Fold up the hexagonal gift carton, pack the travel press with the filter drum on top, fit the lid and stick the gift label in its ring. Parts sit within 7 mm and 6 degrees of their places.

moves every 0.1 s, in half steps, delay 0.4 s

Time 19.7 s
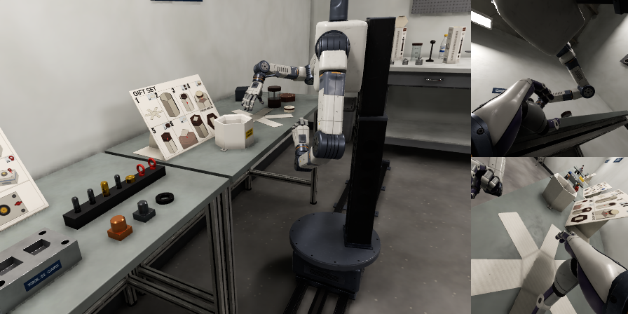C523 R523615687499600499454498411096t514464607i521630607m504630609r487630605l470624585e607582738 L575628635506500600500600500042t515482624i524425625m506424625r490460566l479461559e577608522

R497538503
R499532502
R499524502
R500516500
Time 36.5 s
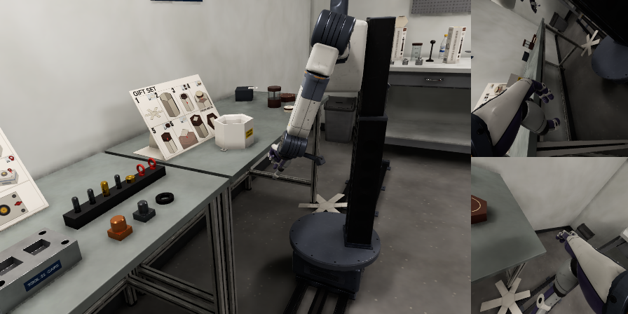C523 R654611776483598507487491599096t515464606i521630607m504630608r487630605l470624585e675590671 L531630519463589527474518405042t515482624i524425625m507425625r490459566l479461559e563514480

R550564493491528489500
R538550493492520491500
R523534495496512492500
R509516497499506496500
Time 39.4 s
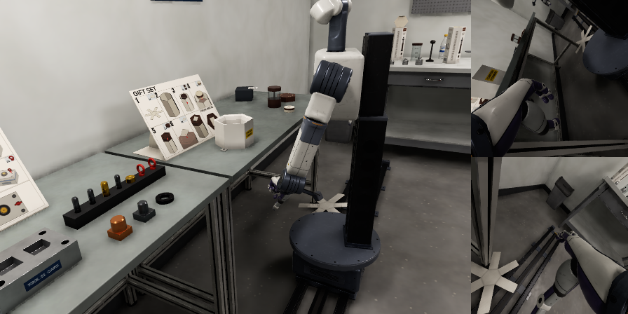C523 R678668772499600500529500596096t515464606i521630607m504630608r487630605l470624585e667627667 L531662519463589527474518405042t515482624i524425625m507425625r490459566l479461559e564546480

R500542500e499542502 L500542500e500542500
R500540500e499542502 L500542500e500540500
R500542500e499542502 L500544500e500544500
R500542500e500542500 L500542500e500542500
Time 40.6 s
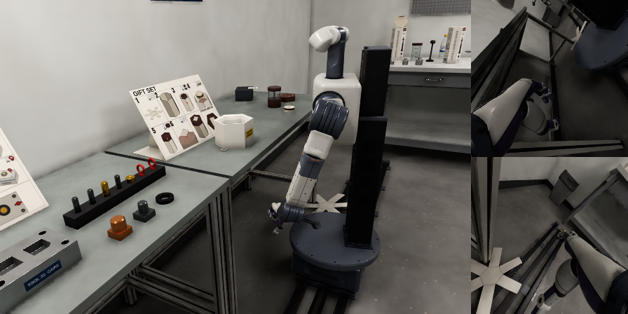C523 R678695772499600500529500596096t515464606i521630607m504630608r487630605l470624585e667654667 L531689519463589527474518405042t515482624i524425625m507425625r490459566l479461559e564573480

R500544500e500544500 L500544500e500542500
R500542500e500542500 L500542500e500542500
R500542500e500542500 L500540500e500540500
R500540500e500540500 L500540500e502538501
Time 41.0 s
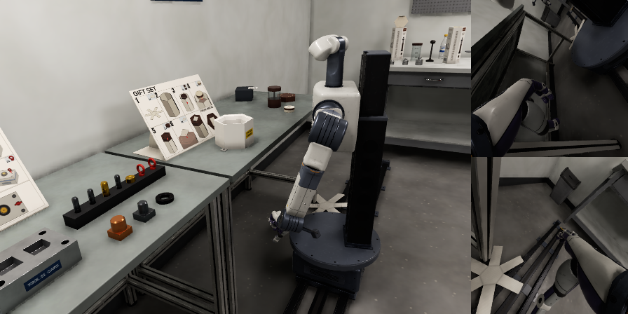C523 R678704772499600500529500596096t515464606i521630607m504630608r487630605l470624585e667663667 L531698519463589527474518405042t515482624i524425625m507425625r490459566l479461559e564582480

R500542500e500542500 L500542500e500542500
R500540500e500542500 L500542500e500540500
R500542500e500542500 L500542500e500542500
R500542500e500542500 L500542500e500542500
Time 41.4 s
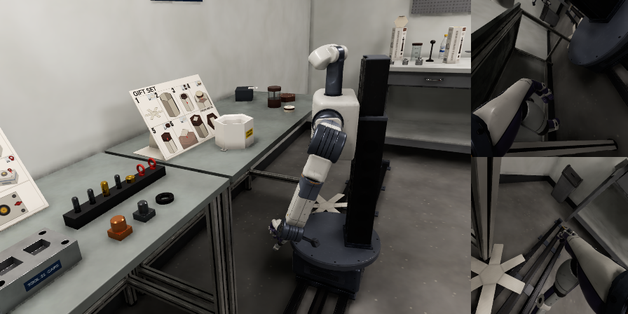C523 R678714772499600500529500596096t515464606i521630607m504630608r487630605l470624585e667672667 L531707519463589527474518405042t515482624i524425625m507425625r490459566l479461559e564591480

R500540500e500542500 L500540500e500540500
R500540500e500542500 L500540500e500540500
R500538500e502540501 L500538500e500538500
R500534500e504540501 L500534500e501534503
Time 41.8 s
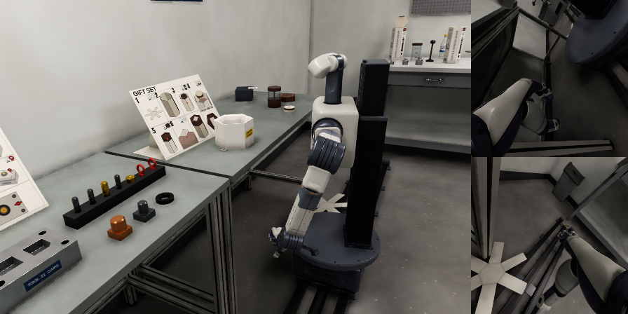C523 R678723772499600500529500596096t515464606i521630607m504630608r487630605l470624585e667682667 L531717519463589527474518405042t515482624i524425625m507425625r490459566l479461559e564600480

R500526500e504534501 L500526500e501526503
R500520500 L500518500
R500512500e500512500 L500512500e500512500
L500508500
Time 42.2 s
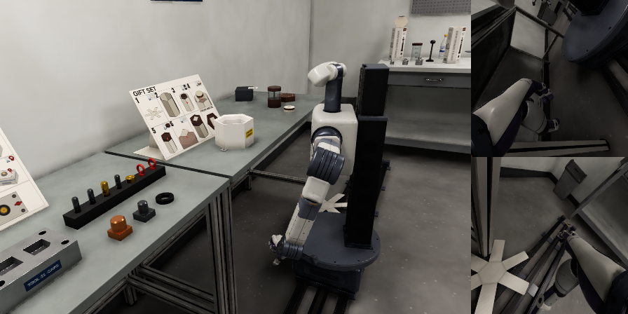C523 R678731772499600500529500596096t515464606i521630607m504630608r487630605l470624585e667691667 L531725519463589527474518405042t515482624i524425625m507425625r490459566l479461559e564609480

hold
hold
hold
R500504500 L500502500
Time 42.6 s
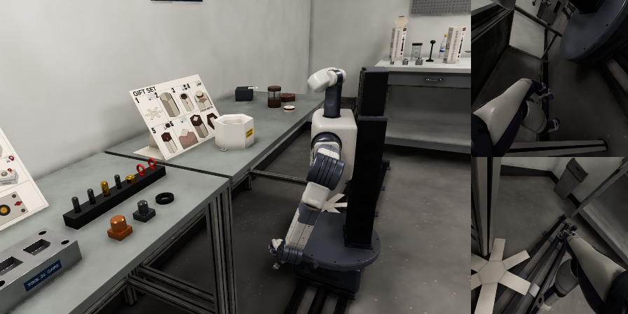C523 R678735772499600500529500596096t515464606i521630607m504630608r487630605l470624585e668696667 L531729519463589527474518405042t515482624i524425625m507425625r490459566l479461559e564613480

R500508500e499508502 L500508500e500508500
R500520500e500520500 L500520500e500520500
R500536500e500534500 L500536500e500534500
R500548500e498542499 L500548500e500546500
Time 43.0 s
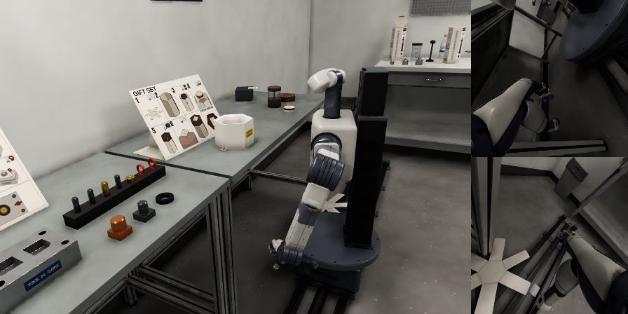C523 R678736772499600500529500596096t515464606i521630607m504630608r487630605l470624585e668696667 L531730519463589527474518405042t515482624i524425625m507425625r490459566l479461559e564614480

R500554500e496546501 L500554500e501552498
R500546500e497544501 L500546500e501546498
R500542500e500542500 L500542500e500542500
R500540500e500540500 L500540500e500540500
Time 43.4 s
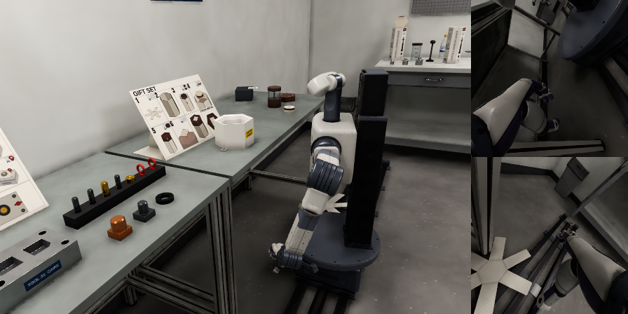C523 R678742772499600500529500596096t515464606i521630607m504630608r487630605l470624585e668700667 L531736519463589527474518405042t515482624i524425625m507425625r490459566l479461559e564618480

R498540499e500540500 L500540500e500540500
R500540500e500540500 L500540500e500538500
R500538500e502540501 L500538500e500536500
R500528500e504538501 L500528500e501528503
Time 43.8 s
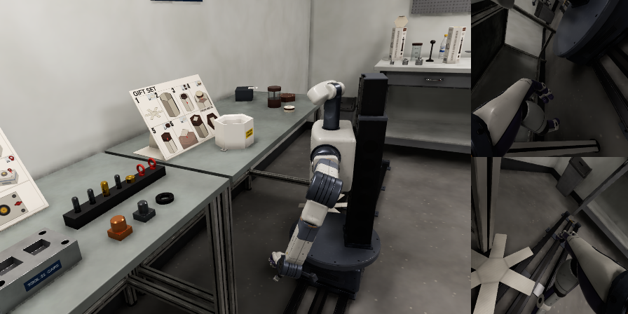C523 R678752772499600500529500596096t515464606i521630607m504630608r487630605l470624585e667710667 L531746519463589527474518405042t515482624i524425625m507425625r490459566l479461559e564628480

R500514500 L500514500
hold
R500500500
hold
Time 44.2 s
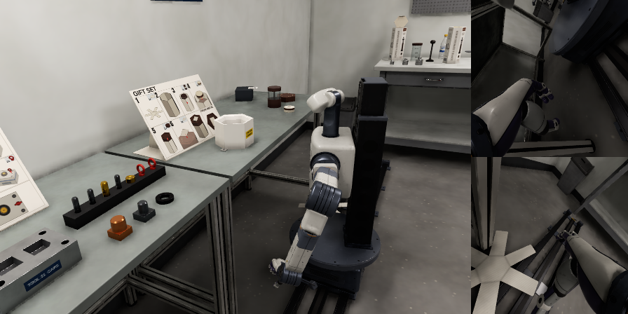C523 R678760772499600500529500596096t515464606i521630607m504630608r487630605l470624585e667718667 L531754519463589527474518405042t515482624i524425625m507425625r490459566l479461559e564637480

hold
hold
Rt500501501i501498503m500499501r500499500
Rt501507507i502490510m501494506r499484506l500497503
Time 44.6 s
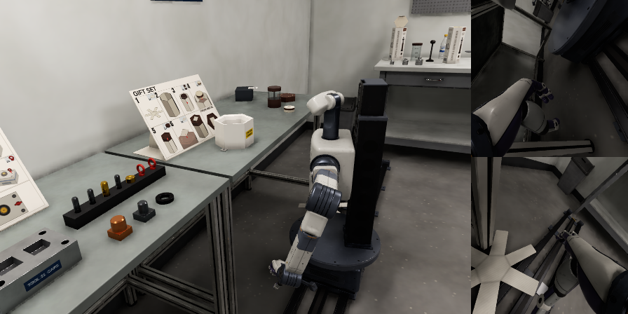C523 R678761772499600500529500596096t515464606i521630607m504630608r487630605l470624585e668721667 L531755519463589527474518405042t515482624i524425625m507425625r490459566l479461559e564639480

Rt502515512i503484514m502486512r500438505l502467520
Rt498520514i502482513m502484513r502415477l507429510
Rt501517510i501484509m501483511r503430457l509421476
Rt502511506i500489505m501488507r503468460l506448457
Rt500505502
Rl501498488
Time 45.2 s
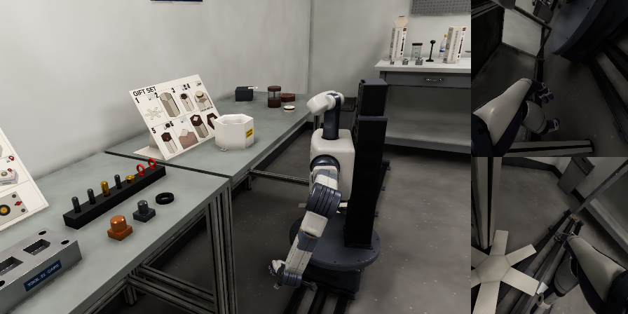C523 R678761772499600500529500596096t516470613i523622615m505625613r487610612l470617592e668721667 L531755519463589527474518405042t515482624i524425625m507425625r490459566l479461559e564639480

R500502500t498505501i500496501m500494500r500500496l501500495
R490512497498494499500i500495501
R477524493496486499500t500504501i500494501m500495500r500500497
R462540486496478499500t500503501i500498500m500499500
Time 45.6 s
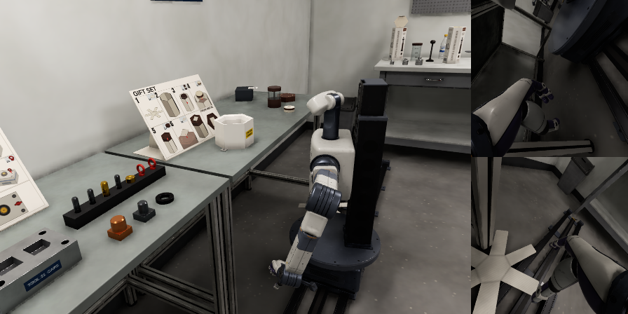C523 R678761772499600500529500596096t517487623i523606624m506608625r490541571l478539565e668721667 L531755519463589527474518405042t515482624i524425625m507425625r490459566l479461559e564639480

R454554481494470498500t500509502i500497501m500496501r500500498l500500499
R445564481494466498500t500503500i500499500m500497500r500500499
R445566483494464498500t500507501i500496500m500496500r500500499
R444566484494464498500t500514501i500492501m500493500r500500497l500500498
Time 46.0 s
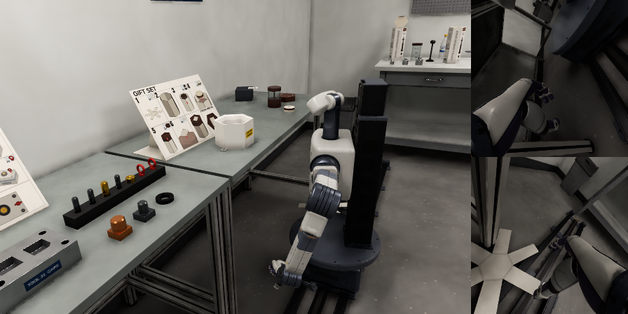C523 R676763771499600499524501597095t515492624i523600625m507602625r490540567l479539560e668721666 L531755519463589527474518405042t515482624i524425625m507425625r490459566l479461559e564639480

R443564486494464498500t500498500i500501500m499500500r500500501l500500501
R443562488495466496500t500495499m500501500r500500501
R445560489495466496500
R444562491495464496500
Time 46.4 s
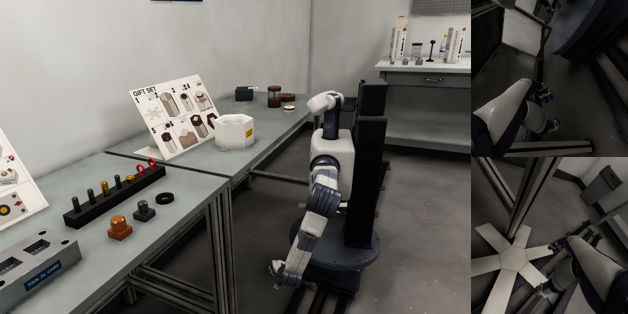C523 R665776767502600495500505600085t515497625i523597626m506598625r490540566l479539559e667722664 L531755519463589527474518405042t515482624i524425625m507425625r490459566l479461559e564639480

R444564493495464496500
R444564493497464497500e485514527
R448560492497466497500
R447562494497466497500
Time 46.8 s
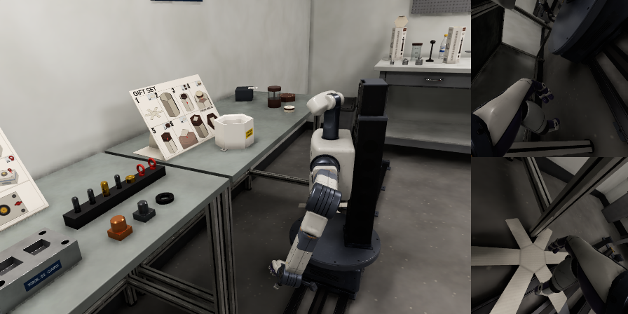C523 R653790764506599491474510596086t515497625i523598626m506597625r490540566l478539560e666723666 L531755519463589527474518405042t515482624i524425625m507425625r490459566l479461559e564639480

R451560497497468497500
R461550498497476497500
R473532500499484497500
R485516500
